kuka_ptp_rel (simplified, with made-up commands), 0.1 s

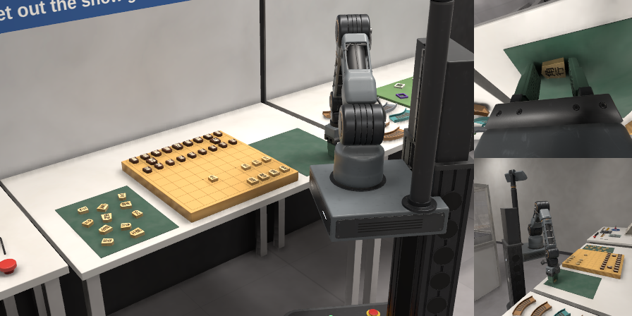R joints 97 45 110 0 25 145, 10 -420 19, 0 0 -100, 88 48 0, 47. Torso joints 495. Base. Camera 518 1542 968, -7 -90 -44, -100 9 -3

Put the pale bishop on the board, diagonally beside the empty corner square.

PTP_REL {A1 -0.01, A2 0.02, A3 0.01, A4 0.20, A5 0.05, A6 -0.19}
GRIP(28.2)
